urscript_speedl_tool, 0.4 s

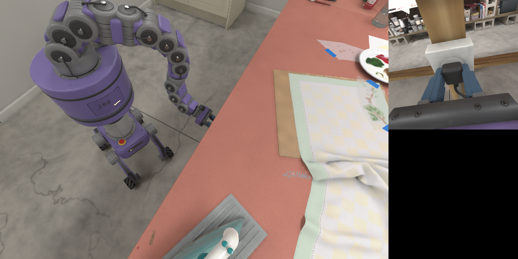R 142 876 504, 83 30 -47, -49 -1 -87, 35. Base. Camera 1499, 1 88 48, 100 -1 0

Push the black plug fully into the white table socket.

speedl(in_tool([0.003, -0.002, 0.011, 0.00, 0.00, 0.00]), a=5)
rq_move(255)
set_base([0.000, 0.000, 0.000])
